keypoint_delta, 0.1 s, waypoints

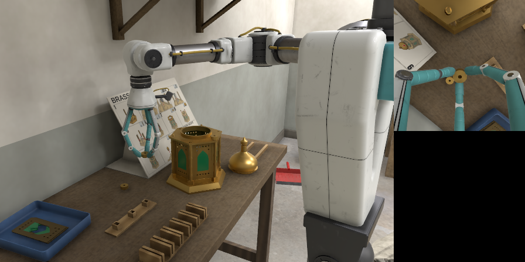R -159 385 890, -1 100 -1, -15 -1 -99, 19, tips 0 -15 198, 14 8 199, -14 8 199. Base. Camera 511, 0 33 94, 100 1 0

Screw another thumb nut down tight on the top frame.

R535427518478499478525499520t500509497i487493496m513492495 B500499500
